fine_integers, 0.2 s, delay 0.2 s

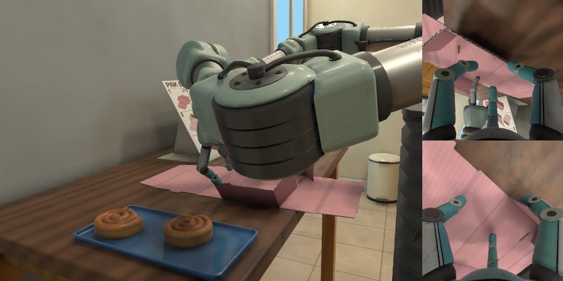R 568 -91 830, -4 -19 -98, -98 -21 8, 104, tips 0 -60 147, 53 30 147, -52 30 147. L 525 116 877, 1 -45 -89, 48 78 -39, 61, tips 0 39 146, 33 -19 147, -33 -19 146. Base. Camera 224 719 1067, 49 -85 -18, -87 -49 -4
56836,-9089,83039,23068,-18588,1381,10430,0,-5960,14703,5302,3045,14663,-5175,2977,14667,52479,11554,87730,7281,28462,-6743,6079,0,3875,14642,3311,-1878,14666,-3324,-1915,14636,0,0,0

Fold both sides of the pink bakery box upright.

56696,-7099,82486,23070,-18610,1381,9520,0,-5980,14701,5015,2933,14670,-5214,2988,14664,52596,9726,87640,7292,28452,-6790,6097,0,3824,14654,3249,-1883,14659,-3264,-1945,14636,22,24,3
